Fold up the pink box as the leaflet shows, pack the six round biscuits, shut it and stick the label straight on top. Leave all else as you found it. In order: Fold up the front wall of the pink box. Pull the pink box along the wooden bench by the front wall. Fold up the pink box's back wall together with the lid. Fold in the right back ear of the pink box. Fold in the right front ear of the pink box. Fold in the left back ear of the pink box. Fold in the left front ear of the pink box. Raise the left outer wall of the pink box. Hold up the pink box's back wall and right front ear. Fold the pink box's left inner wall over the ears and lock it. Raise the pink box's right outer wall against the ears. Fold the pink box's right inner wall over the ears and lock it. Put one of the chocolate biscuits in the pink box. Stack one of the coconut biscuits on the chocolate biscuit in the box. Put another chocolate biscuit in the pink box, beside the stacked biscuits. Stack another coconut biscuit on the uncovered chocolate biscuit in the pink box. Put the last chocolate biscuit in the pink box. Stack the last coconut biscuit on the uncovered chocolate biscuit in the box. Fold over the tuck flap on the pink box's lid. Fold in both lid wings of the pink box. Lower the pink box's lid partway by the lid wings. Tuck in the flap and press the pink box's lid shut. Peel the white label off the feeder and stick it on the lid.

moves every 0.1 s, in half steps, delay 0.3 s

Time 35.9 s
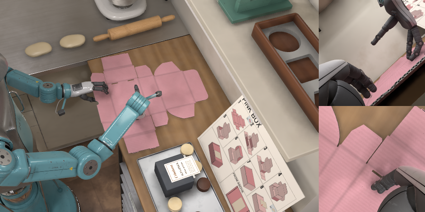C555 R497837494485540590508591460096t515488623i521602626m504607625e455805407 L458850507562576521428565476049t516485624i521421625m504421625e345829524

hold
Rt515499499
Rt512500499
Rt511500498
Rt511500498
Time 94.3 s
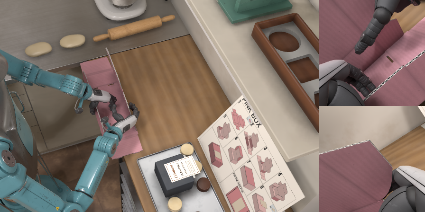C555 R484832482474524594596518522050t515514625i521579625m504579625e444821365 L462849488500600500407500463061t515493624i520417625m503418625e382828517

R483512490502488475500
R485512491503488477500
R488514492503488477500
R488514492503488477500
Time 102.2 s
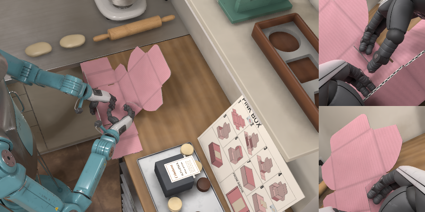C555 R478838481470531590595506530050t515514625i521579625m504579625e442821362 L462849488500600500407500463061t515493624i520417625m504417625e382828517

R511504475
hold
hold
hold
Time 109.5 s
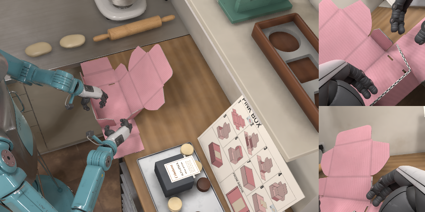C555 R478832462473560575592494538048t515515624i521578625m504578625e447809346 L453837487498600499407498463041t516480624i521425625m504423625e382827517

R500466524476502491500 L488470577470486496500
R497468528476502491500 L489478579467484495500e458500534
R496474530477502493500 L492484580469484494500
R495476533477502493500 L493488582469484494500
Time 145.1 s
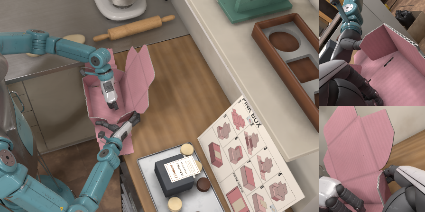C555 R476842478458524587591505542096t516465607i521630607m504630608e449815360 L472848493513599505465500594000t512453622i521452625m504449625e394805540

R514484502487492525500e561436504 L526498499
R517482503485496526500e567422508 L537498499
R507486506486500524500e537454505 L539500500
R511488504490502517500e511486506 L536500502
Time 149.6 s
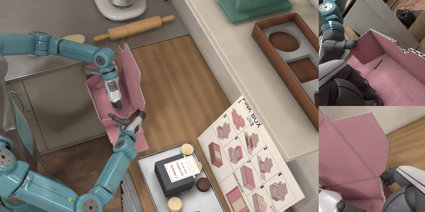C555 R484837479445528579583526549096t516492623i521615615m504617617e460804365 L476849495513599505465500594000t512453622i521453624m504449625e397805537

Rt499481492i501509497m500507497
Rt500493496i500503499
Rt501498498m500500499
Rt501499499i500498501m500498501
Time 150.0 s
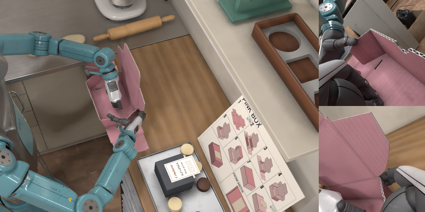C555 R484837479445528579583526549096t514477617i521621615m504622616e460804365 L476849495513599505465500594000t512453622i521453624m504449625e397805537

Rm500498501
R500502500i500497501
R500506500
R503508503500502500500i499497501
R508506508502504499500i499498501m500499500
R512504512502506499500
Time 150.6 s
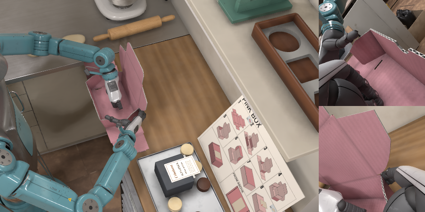C555 R484837479445528579583526549096t515473614i522622614m504622616e460805365 L476849495513599505465500594000t512453622i521453624m504449625e397805537

R512504512501506497500
R512504512501506497500
R512504512501506497500
R509504511501506497500
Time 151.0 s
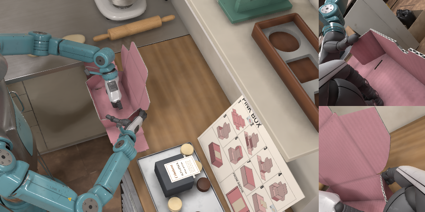C555 R485838481447528580585525547096t516472614i521620615m504621616e460805367 L476849495513599505465500594000t512453622i521453624m504449625e397805537

R509504509503506497500t498501500
R507504506501506497500
R503504503i501500500
R503502501
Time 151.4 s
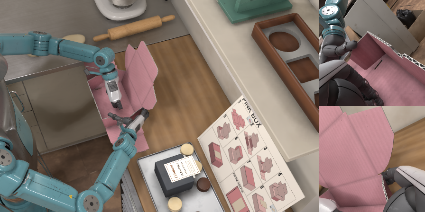C555 R487839483451528583587523543096t516472614i521620615m504621616e460805368 L476849495513599505465500594000t512453622i521453624m504449625e397805537

Ri501501500
Ri500501500
R500500500
R496494495498496501500
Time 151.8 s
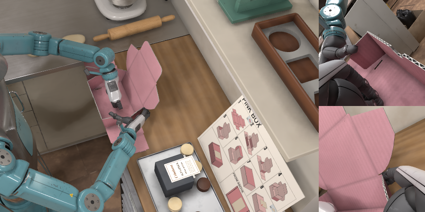C555 R488839483453528584588522542096t515473614i521620615m504621616e461804369 L476849495513599505465500594000t512453622i521453624m504449625e397805537

R490490491496494502500
R488492488495494502500t500499500i500499500
R486496484495494504500t501499500
R488498483495494504500t501499500
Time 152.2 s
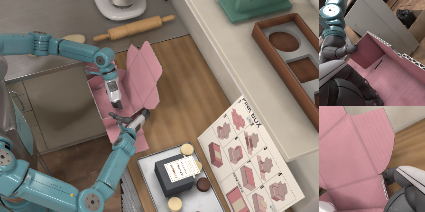C555 R487838483452529583587524543096t514473614i521621615m504621616e461803367 L476849495513599505465500594000t512453622i521454624m504449625e397805537

R489498485495496502500t501500500e507484486
hold
R498500496498498501500i499498501
hold
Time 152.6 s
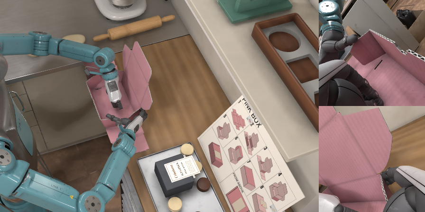C555 R484837479448531579585528545096t515473614i522622614m504621616e462800364 L476849495513599505465500594000t512453622i521454624m504449625e397805537

hold
R500502500
R502504499503500497500i500497502m499498501
R502506499504502494500
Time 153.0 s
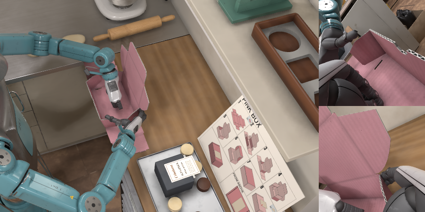C555 R484837478447531579584528546096t515472614i521622614m505622615e463800364 L476849495513599504465500594000t512453622i521453624m504449625e397805537

R501508497504502494500
R503506497504500494500
R504504498503500497500
hold
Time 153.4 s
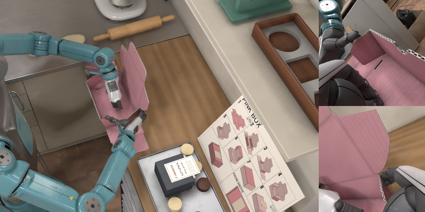C555 R484838478448532579585525546096t515472614i521621615m504621616e462801363 L476849495513599505465500594000t512453622i521453624m504449625e397805537

R504502505
R509504509502502499500m500500499
R511504510i499499500
R511504510501504497500t498501501
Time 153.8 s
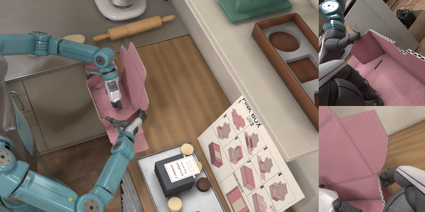C555 R485838478449531580586522546096t516472614i521620615m504621616e461803364 L476849495513599505465500594000t512453622i521453624m504449625e397805537

R511504510t497501500i500500499
R510504509501504497500i500501499
R510506509502504499500
R510506507502504499500t496501500i501501500
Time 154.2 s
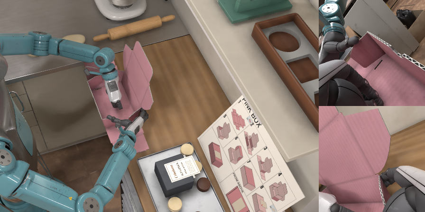C555 R487839480451531581587521545096t517472614i520619615m504621615e461803366 L476849495513599505465500594000t512453622i521453624m504449625e397805537

Rt497501500
R502504504
R501504502499500498500
hold
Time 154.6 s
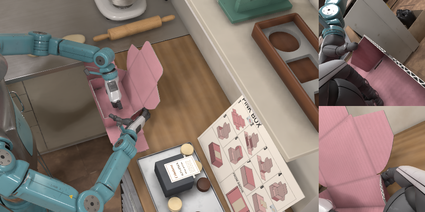C555 R488839481452531583588521543096t516474614i521620614m504621615e461804367 L476849495513599505465500594000t512453622i521453624m504449625e397805537

Rt497500499
hold
Rt497500500i501495504m500495505
Rt497500500i501490505m500492505
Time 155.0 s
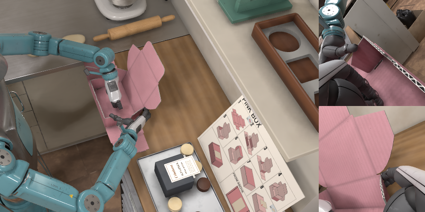C555 R488839482453531582588521543096t516473614i521621614m504621615e461804367 L476849495513599505465500594000t512453622i521453624m504449625e397805537

Ri501488505m500491504
Ri501490504m500489504
Ri501497501m500490503
Rt495500500i501501500m500490503
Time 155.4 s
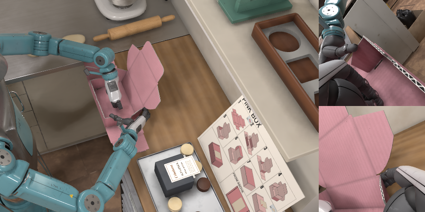C555 R489839481453531582588521543096t516473614i522613619m504614620e461804367 L476849495513599505465500594000t512453622i521454624m504449625e397805537

Ri501502499m500490502
Rt496501500i500494502m500490502
hold
hold
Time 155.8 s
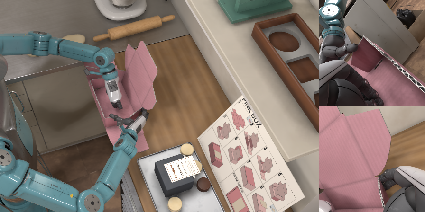C555 R489839481453531582588521543096t516472614i523611620m504605623e461804367 L476849495513599505465500594000t512453622i521453624m504449625e397805537

hold
hold
hold
hold
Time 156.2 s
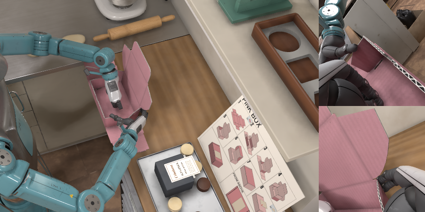C555 R489839482453531583588521542096t515473614i523605622m504600624e461804367 L476849495513599505465500594000t512453622i521453624m504449625e397805537

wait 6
Rt496501500i498495503m500496501
Ri498496502m500489501
Ri499498502
Ri500502500
Rt495501500i500503500
Ri500504499m501493500
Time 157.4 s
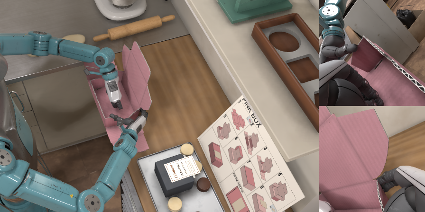C555 R489839481453531583588521542096t515473614i521601624m504598625e461804367 L476849495513599505465500594000t512453622i521454624m504449625e397805537

Ri500504499
hold
hold
hold
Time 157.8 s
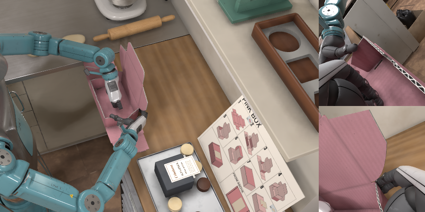C555 R489839482453531583588521542096t514471613i521605623m504596625e461804367 L476849495513599505465500594000t512453622i521454624m504449625e397805537

hold
hold
hold
hold
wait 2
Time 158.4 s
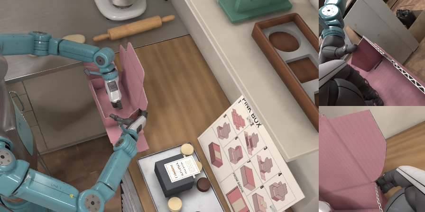C555 R489839481453531583588521542096t515473614i522607623m504596625e461803368 L476849495513599505465500594000t512453622i521453624m504449625e397805537

Ri500502500m500488500
hold
Ri500503499
Rt495501500i500505498
hold
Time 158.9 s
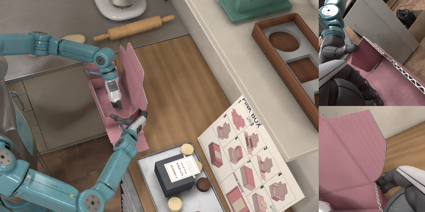C555 R489839481453531583588521542096t515473614i522608623m504594625e461803367 L476849495513599505465500594000t512453622i521454624m504449625e397805537

hold
hold
hold
hold
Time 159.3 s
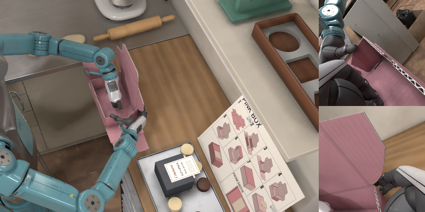C555 R489839482453531583588521542096t514472614i522614621m504592626e461804368 L476849495513599505465500594000t512453622i521453624m504449625e397805537

hold
Rt500501500m500504500
Rt499500500m500508500
Rt499500500m500511500
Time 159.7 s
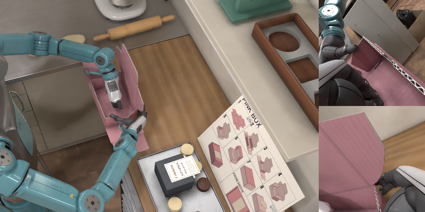C555 R489839482453531583588521542096t514473614i522614621m504592626e461804368 L476849495513599505465500594000t512453622i521453624m504449625e397805537

Rt499500500m500509499
Rm500502500
Ri501501500m500493500
hold
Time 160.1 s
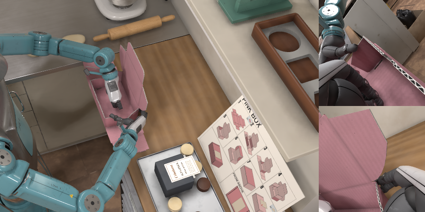C555 R489839481453531582588521543096t516472614i522614621m504603625e461804367 L476849495513599505465500594000t512453622i521453624m504449625e397805537

Rm500492500
R498502501m500489500
Rm500487500
Ri500501499m500487500
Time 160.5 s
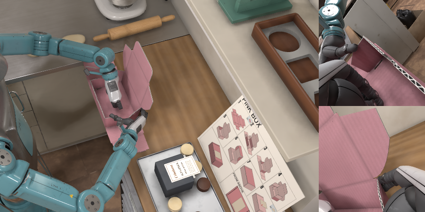C555 R489839482453531582588521543096t516472614i522613621m504600625e461804367 L476849495513599505465500594000t512453622i521453624m504449625e397805537

Rm500488500
hold
Rm500492500
hold
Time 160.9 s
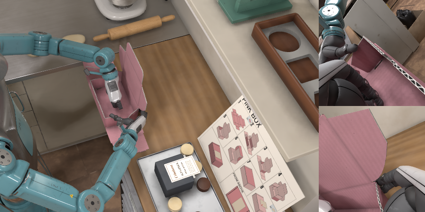C555 R489839482453531582588521543096t516472614i522611622m504594626e461804368 L476849495513599504465500594000t512453622i521453624m504449625e397805537

hold
L499508503e500496504
hold
L499504503
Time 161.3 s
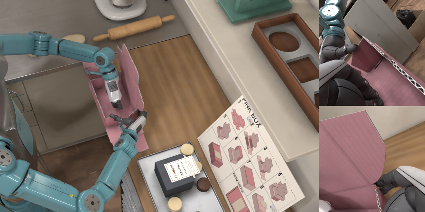C555 R489839482453531582588521543096t516472614i522610622m504593626e461804368 L476849495513599504465500594000t512453622i521453624m504449625e397805537

hold
L501500502
L501496502
Rm500504500 L501490502
Rm500512499 L501484502
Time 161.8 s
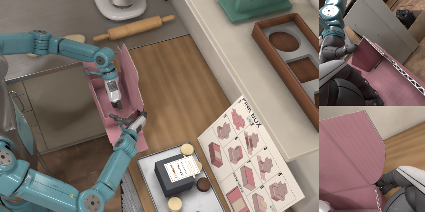C555 R489839482453531582588521543096t516472614i522610622m504592626e461804367 L476849495513599505465500594000t512453622i521453624m504449625e397804538

Rm500514499 L500488500
Rm501513498 L500494500
Ri500506497m500502500
Rm500495501
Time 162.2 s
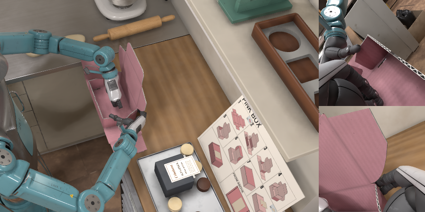C555 R488839482453531582588521543096t516471613i522610622m504597625e461804367 L476847495513599505465500594000t512453622i521452624m504449625e397803539

Ri499506497m500491501
Ri499506497
Ri500505497
Ri501501499m500495500
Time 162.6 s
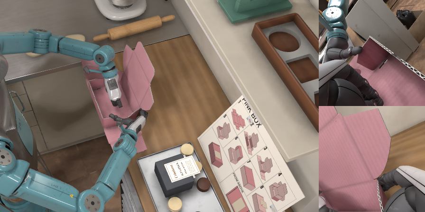C555 R488839482453531582588521543096t516472614i522613621m504601625e461804367 L476846495513599505465500594000t512453622i521452624m504449625e397803539

Ri501498501m500493501 L496482502505502496500
R500504500m499491501 L493456503510502489500
Rm499491501 L485440506515504485500
Rm500497500 L481438511516504486500
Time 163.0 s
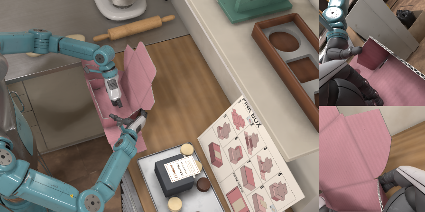C555 R489839482453531582588521543096t516472614i522613621m504596625e461804367 L476845495514599506466499594000t512453622i521452624m504449625e397803539

Ri500502499m500503499 L472442517516504486500
Rm501506499 L466448522515504485500
L460456529517504484500
L455466531516504486500
